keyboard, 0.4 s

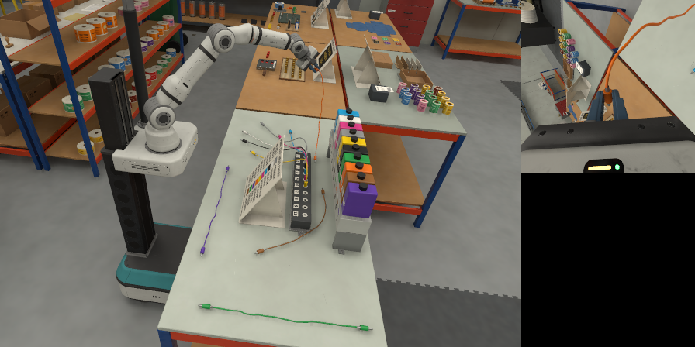R 326 670 1729, 59 67 44, -59 74 -34, 13. Base. Camera 1066, 4 62 78, 100 -7 0

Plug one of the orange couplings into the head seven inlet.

> a4 r46 s5 l3 x13
